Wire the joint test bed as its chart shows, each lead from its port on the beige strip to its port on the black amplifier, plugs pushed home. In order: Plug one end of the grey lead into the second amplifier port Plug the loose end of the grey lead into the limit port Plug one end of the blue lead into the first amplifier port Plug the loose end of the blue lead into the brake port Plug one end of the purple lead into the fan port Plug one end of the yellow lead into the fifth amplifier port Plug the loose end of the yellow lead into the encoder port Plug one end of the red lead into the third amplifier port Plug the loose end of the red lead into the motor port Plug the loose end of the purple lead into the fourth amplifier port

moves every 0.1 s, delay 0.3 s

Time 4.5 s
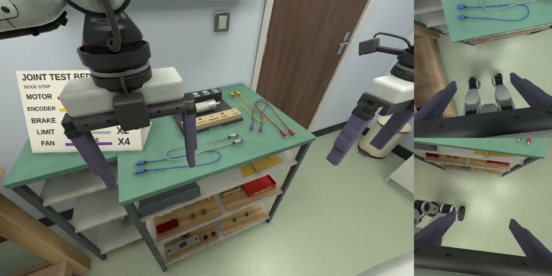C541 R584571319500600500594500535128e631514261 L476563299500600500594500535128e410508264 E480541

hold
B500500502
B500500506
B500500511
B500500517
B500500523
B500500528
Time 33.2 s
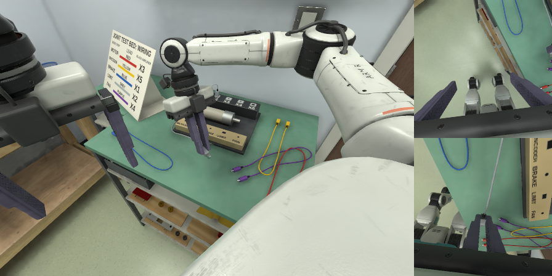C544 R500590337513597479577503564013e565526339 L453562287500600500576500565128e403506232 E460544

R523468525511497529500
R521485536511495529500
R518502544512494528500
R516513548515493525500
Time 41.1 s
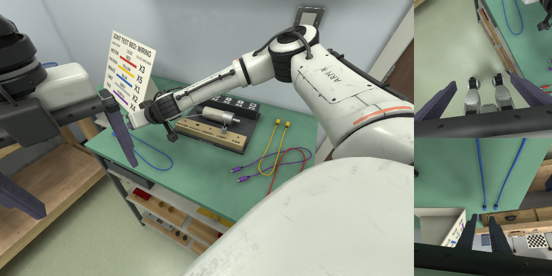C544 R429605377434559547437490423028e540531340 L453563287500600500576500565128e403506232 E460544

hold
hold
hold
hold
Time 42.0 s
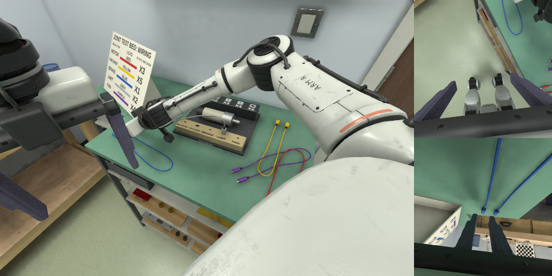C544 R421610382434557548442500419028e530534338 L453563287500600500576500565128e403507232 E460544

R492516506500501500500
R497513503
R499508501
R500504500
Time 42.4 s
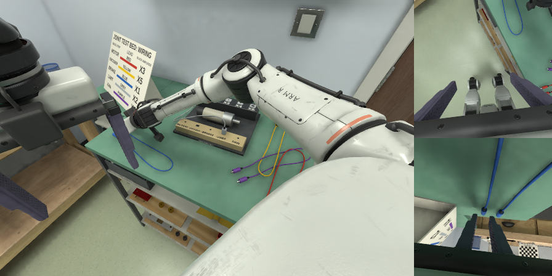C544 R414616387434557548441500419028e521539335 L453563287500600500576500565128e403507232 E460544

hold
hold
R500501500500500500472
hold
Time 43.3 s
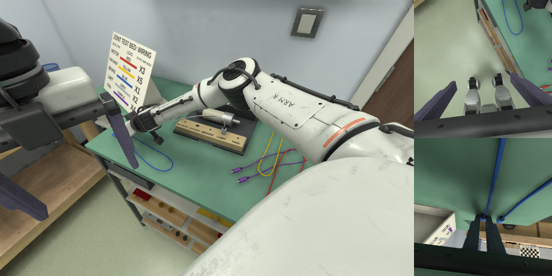C544 R413619388434557549440500420013e519542334 L453563287500600500576500565128e403507232 E460544

hold
R503492500497503502500
R506483501493507505500
R512479502488513509500
R517480502483518512500
R521480504481520514500
R523482506481521514500
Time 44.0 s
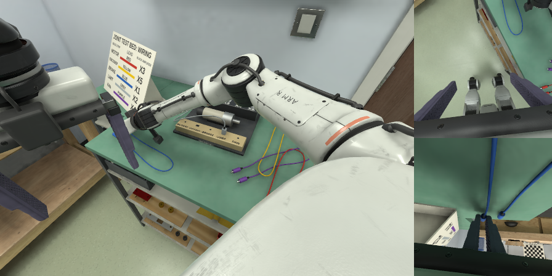C544 R415614388435557550434490425013e524539336 L453563287500600500576500565128e403507232 E460544

R525484507481521514500
R526486507481521515500
R526487508481521515500
R526488510481521514500
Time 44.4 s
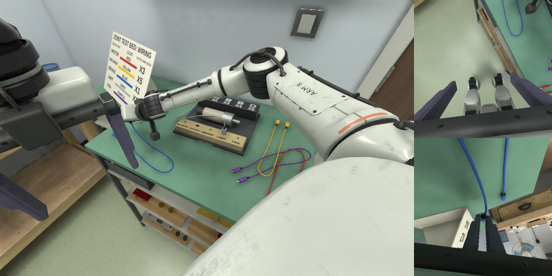C544 R425606390439559553421457456013e536538340 L453563287500600500576500565128e403507232 E460544

R527490511481521514500
R528491511481522514500
R528491513482522515500
R527491513482521515500e521499499
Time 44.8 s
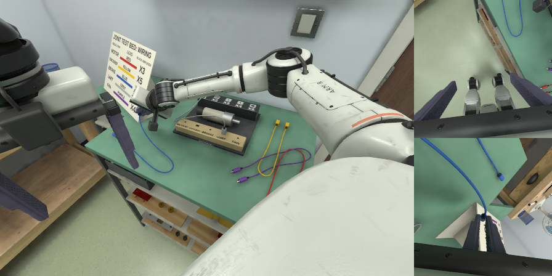C544 R437600394443561555427432499013e547539341 L453563287500600500576500565128e403507232 E460544

R528493514482522514500e518498499
R528493515482522514500e516497499
R528494517482522514500e516499498 L500500500
R529494518482522514500
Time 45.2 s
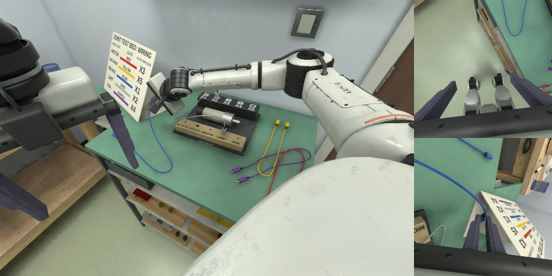C544 R449596400447564555451424542013e557540340 L453564287500600500576500565128e403507232 E460544

R529496518482523513500
R529497519482523513500
R529498520482523513500
R530499522483523512500
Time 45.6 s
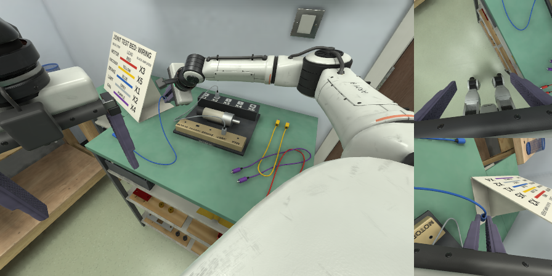C544 R462593407452569554488433574013e563539339 L453564287500600500576500565128e403507233 E460544

R530500522483523512500
R531501523483524512500
R532503525484525511500
R533505525484524511500e495499502
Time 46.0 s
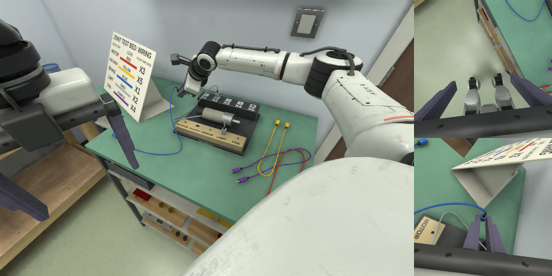C544 R475592416457574551528458586013e566540339 L453564287500600500576500565128e403507232 E460544

R531507523485522510500e494499501
R529508521488520508500e492501502
R524509517492513505500e493503501
R518507512496506502500
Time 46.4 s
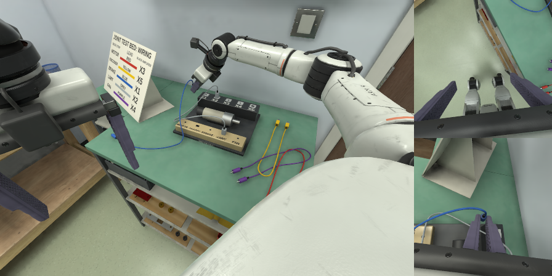C544 R490594427461580546564488576013e565540339 L453564287500600500576500565128e403507232 E460544

R509504506499503500500
hold
hold
hold
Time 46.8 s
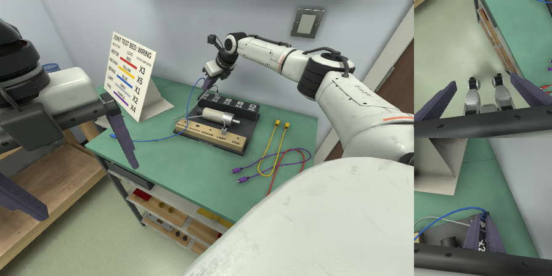C544 R499598434463582543576501564013e562541339 L453564287500600500576500565128e403507232 E460544

hold
hold
hold
R501502500
R501504500500499501500
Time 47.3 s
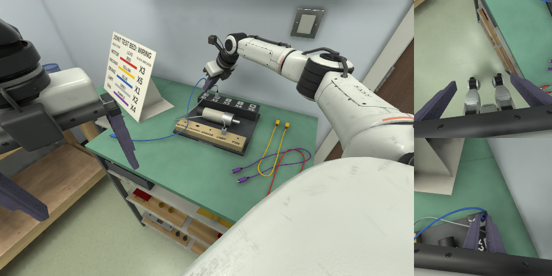C544 R499598434464582544577500564013e562541339 L453564287500600500576500565128e403507232 E460544

R501505500
R501505500
R500505499
R500505499
R501506500
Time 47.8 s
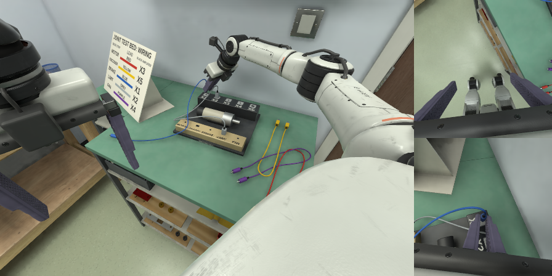C544 R500599434463582544576500565013e563542339 L453564287500600500576500565128e403507233 E460544

R501506500
R500506500
R500507500
R500508500
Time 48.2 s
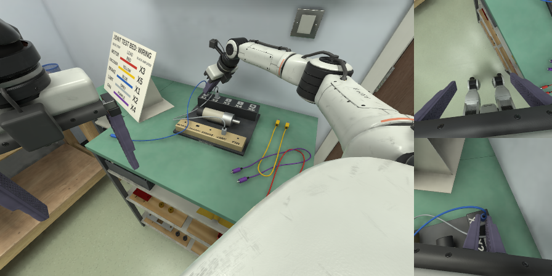C544 R500601434463582544576500565013e563543339 L453564287500600500576500565128e403507233 E460544

R501509500
R501511500
R501512500
R500514500
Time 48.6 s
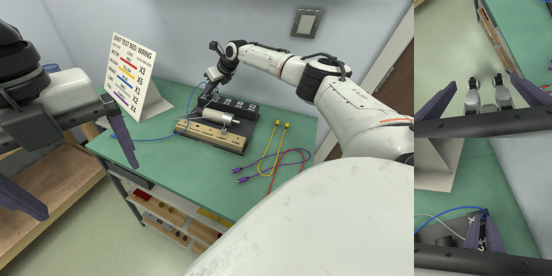C544 R500602434462581544576500565013e563544340 L453564287500600500576500565128e403507233 E460544

R500516500
R500517499
R500502501500500500500
R500502500499500499500
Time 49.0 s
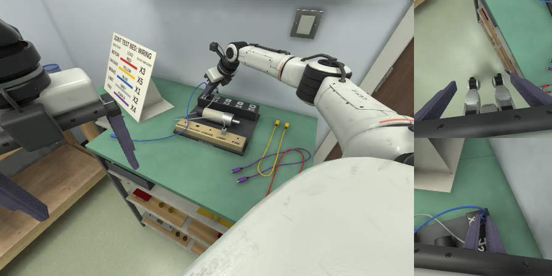C544 R500604434462581545576500565013e563544340 L453564287500600500576500565128e403507233 E460544

R500502500
hold
hold
hold
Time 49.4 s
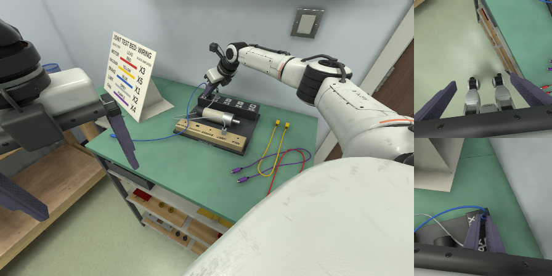C544 R500604434463581544576500565013e563544339 L453564287500600500576500565128e403507232 E460544

R500502500499500500515
R501502499499500500508
hold
hold
hold
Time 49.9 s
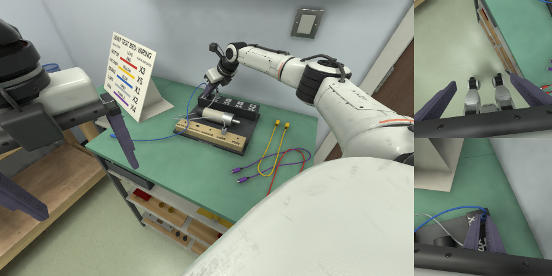C544 R500604434462581544576500565013e563544339 L453564287500600500576500565128e403507233 E460544

hold
hold
R503493497
R507483492500500500507
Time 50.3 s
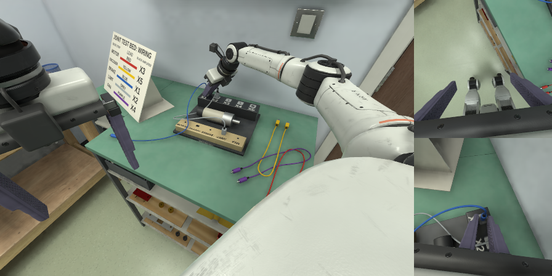C544 R500604434463582544576500565020e563544339 L453564287500600500576500565128e403507233 E460544

R510473488
R512465486
R506464486
R496468485
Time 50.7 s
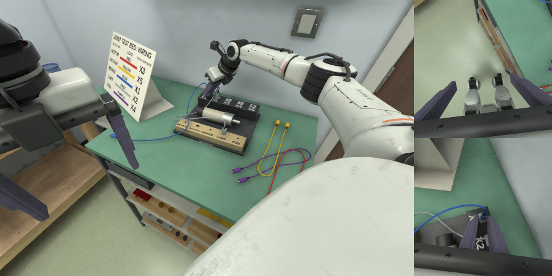C544 R502599431463582544576500565020e569541338 L453564287500600500576500565128e403507232 E460544

R477483481499497500500
R457502475499494500500e491498502
R445514471500492501500e484501505
R443517470501491501500
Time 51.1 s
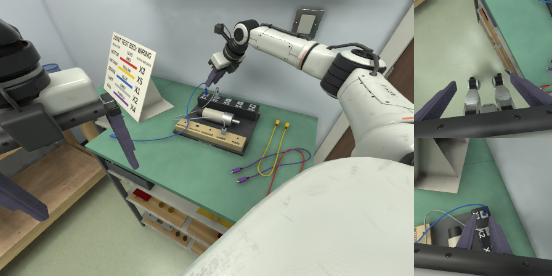C544 R502585424462582544576500565027e574538337 L453564287500600500576500565128e403507233 E460544

R444517470501490501500
R444514470501490501500
R444513469501491501500
R443511468501491502500e471506503
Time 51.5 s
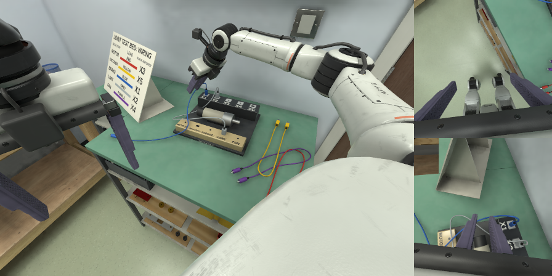C544 R482590413458581540569500573027e568539338 L453564287500600500576500565128e403507233 E460544

R443510467501490503500e470505502
R444507467502489504500e470505501
R444506466502488504500
R444504466502488505500
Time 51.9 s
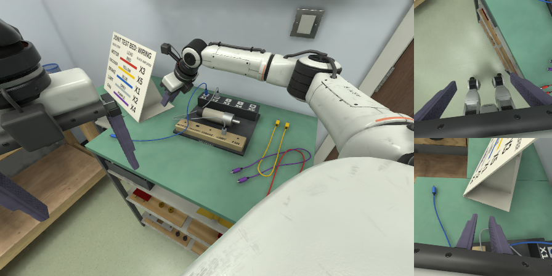C544 R453596397450580534556500583027e552542340 L453564287500600500576500565128e403507233 E460544

R447505469502489505500
R453507473503489506500
R465510481502491505500
R479514490501495503500e487508495
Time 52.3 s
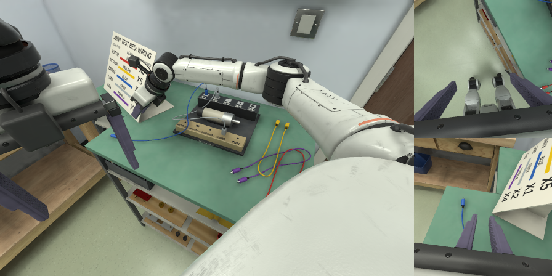C544 R428599382439575526540501592027e538546339 L453564287500600500576500565128e403507233 E460544

R490510497501498502500e493503498
hold
R501501500
R501500500 L500500500
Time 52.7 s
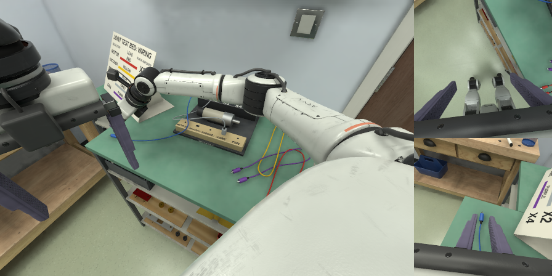C544 R415603376433571521530500595027e531550337 L453564287500600500576500565128e403507233 E460544

hold
hold
R493507503
R486515506
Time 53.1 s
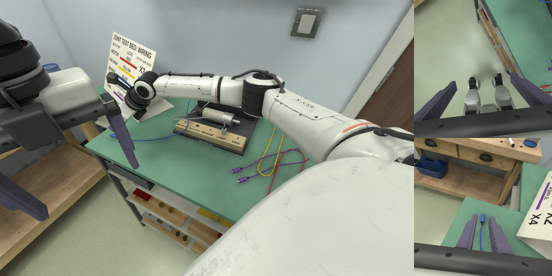C544 R414604375432570521529500596027e531550337 L453564287500600500576500565128e403507232 E460544

R483523506500499500500
R485525506
R491523503
R496517502
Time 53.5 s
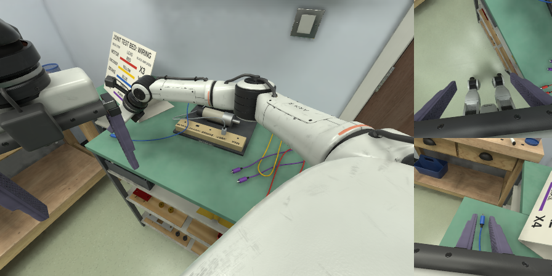C544 R409610377432571520529500596027e524553334 L453564287500600500576500565128e403507233 E460544

R499512501
R500507500
R500504500
hold
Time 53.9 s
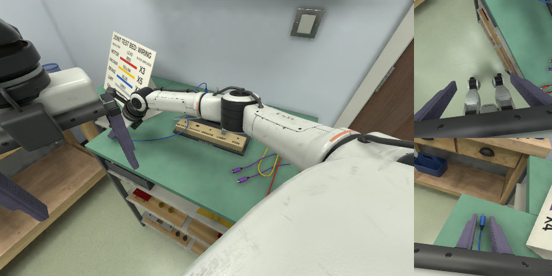C544 R407618378432571520528500596027e518558331 L453564287500600500576500565128e403507232 E460544

hold
R500500500500500500472
hold
hold
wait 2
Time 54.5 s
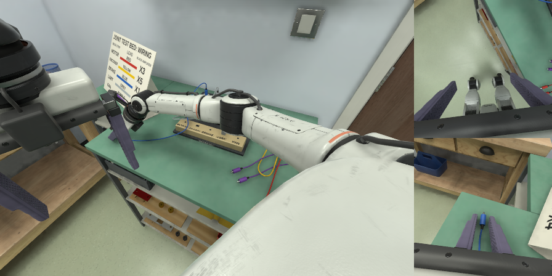C544 R407619378432570520529500596027e518558331 L453564287500600500576500565128e403507233 E460544

hold
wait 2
R504490501501498497500
R510480502502496494500
R521474503505492489500
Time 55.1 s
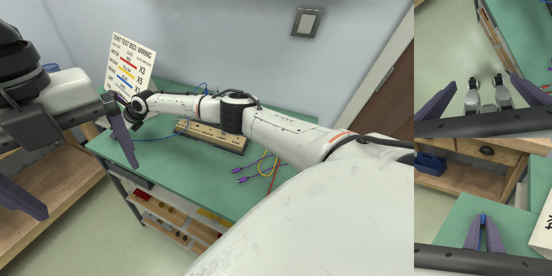C544 R407619378432570520529500596013e518558331 L453564287500600500576500565128e403507232 E460544

R533473503507488483500
R544473504508485479500
R552476504509482476500
R556479503509480476500e516471508
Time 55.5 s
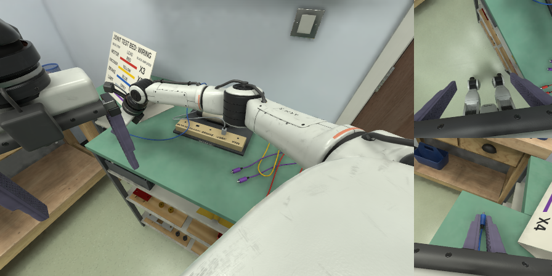C544 R412612379437576519522493597013e521553333 L453564287500600500576500565128e403507232 E460544

R557482501509480476500
R557486500509480476500
R556489499509479477500
R554491497510478478500
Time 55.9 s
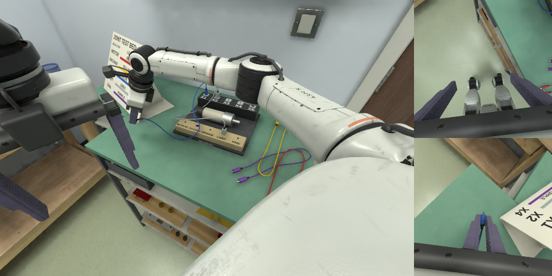C544 R433601381461590518491477597013e528540338 L453564287500600500576500565128e403507232 E460544

R552494496511477478500
R549497495511477479500e524489502
R546499494512478480500e525490501
R543502493513478481500e526492500
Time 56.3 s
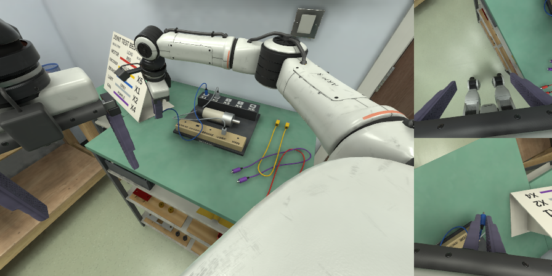C544 R461595380489596526448472580013e541532340 L453564287500600500576500565128e403507232 E460544

R540505492514477481500
R537508493514478482500
R536510495515479482500
R534512498514481483500
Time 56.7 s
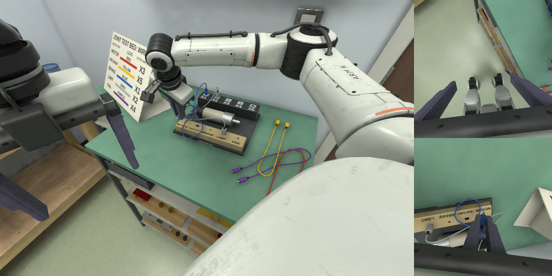C544 R481595377504590544417479551013e553528340 L453564287500600500576500565128e403507232 E460544

R532513501512484486500
R526511504508490491500
R519508505504496496500
R510504503501499498500
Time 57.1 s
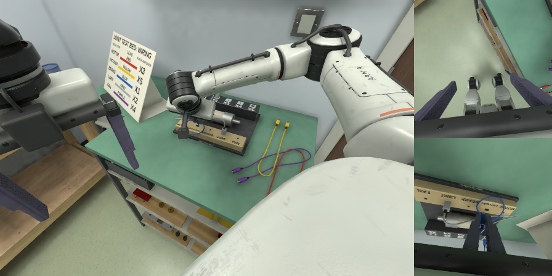C544 R496600376509575565402495519013e564530339 L453564287500600500576500565128e403507233 E460544

hold
R500500500
hold
hold
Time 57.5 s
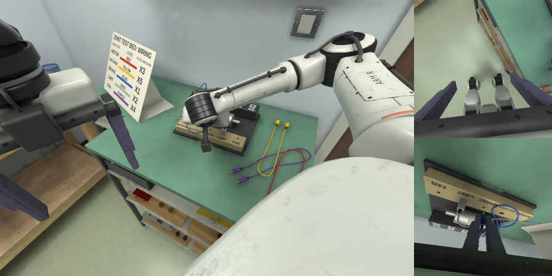C544 R503602377509571570401501512013e568532338 L453564287500600500576500565128e403507232 E460544

R500501500
R500503500
R501504500500500501500
R501505499
R501505499
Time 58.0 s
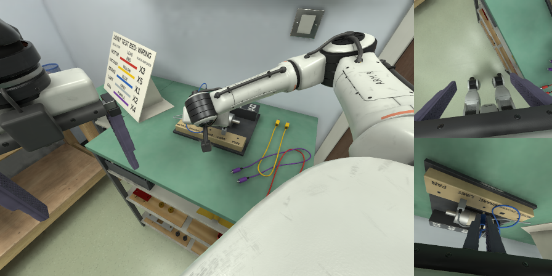C544 R503603377509571570401501512013e568532338 L453564287500600500576500565128e403507233 E460544

R500505500
R500505500
R500505500
R500506500
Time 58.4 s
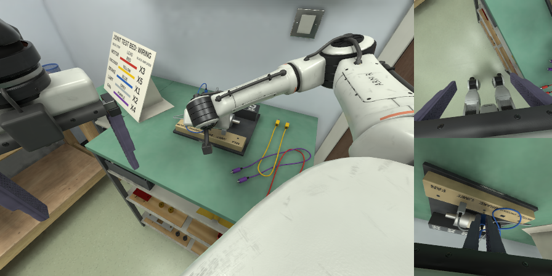C544 R504605377509571570401500512013e568533338 L453564287500600500576500565128e403507233 E460544

R500507500
R500507500
R500509500
R500510500
